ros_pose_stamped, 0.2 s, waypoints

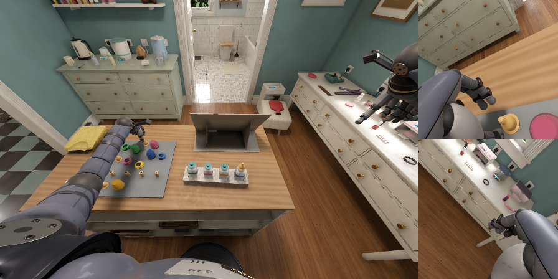R 604 -453 405, 0 0 -100, 43 -90 0, 96, tips 15 -12 123, 21 106 124, 4 106 125, -13 107 122, -28 104 102. L 623 541 78, 0 0 -100, -87 -50 -1, 36, tips 15 -22 125, 24 -72 126, 6 -72 125, -10 -40 66, -21 -39 60. Base. Camera 127 16 706, 66 14 -74, 20 -98 0
right_pose: {position: {x: 0.6035, y: -0.4527, z: 0.4052}, orientation: {x: 0.976, y: 0.218, z: -0.002, w: 0.002}}
right_gripper: {position: 0.0960}
right_thumb: {thumb_x: 0.0150, thumb_y: -0.0120, thumb_z: 0.1231}
right_index: {index_x: 0.0211, index_y: 0.1057, index_z: 0.1242}
right_middle: {middle_x: 0.0040, middle_y: 0.1062, middle_z: 0.1253}
right_ring: {ring_x: -0.0125, ring_y: 0.1067, ring_z: 0.1216}
right_little: {little_x: -0.0282, little_y: 0.1044, little_z: 0.1022}
left_pose: {position: {x: 0.6234, y: 0.5411, z: 0.0784}, orientation: {x: -0.865, y: 0.502, z: -0.001, w: 0.003}}
left_gripper: {position: 0.0356}
left_thumb: {thumb_x: 0.0152, thumb_y: -0.0215, thumb_z: 0.1247}
left_index: {index_x: 0.0235, index_y: -0.0721, index_z: 0.1258}
left_middle: {middle_x: 0.0064, middle_y: -0.0721, middle_z: 0.1253}
left_ring: {ring_x: -0.0100, ring_y: -0.0402, ring_z: 0.0661}
left_little: {little_x: -0.0211, little_y: -0.0395, little_z: 0.0595}
base: {forward: 0.0000, left: 0.0000, turn_left: 0.000}

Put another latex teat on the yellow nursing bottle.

right_pose: {position: {x: 0.6039, y: -0.4528, z: 0.4050}, orientation: {x: 0.976, y: 0.218, z: -0.002, w: 0.002}}
right_thumb: {thumb_x: 0.0149, thumb_y: -0.0119, thumb_z: 0.1231}
left_pose: {position: {x: 0.6236, y: 0.5411, z: 0.0522}, orientation: {x: -0.865, y: 0.502, z: -0.001, w: 0.002}}
left_gripper: {position: 0.0355}
left_thumb: {thumb_x: 0.0154, thumb_y: -0.0216, thumb_z: 0.1247}
left_middle: {middle_x: 0.0064, middle_y: -0.0719, middle_z: 0.1253}
left_little: {little_x: -0.0216, little_y: -0.0396, little_z: 0.0590}
base: {forward: 0.0000, left: 0.0001, turn_left: 0.000}
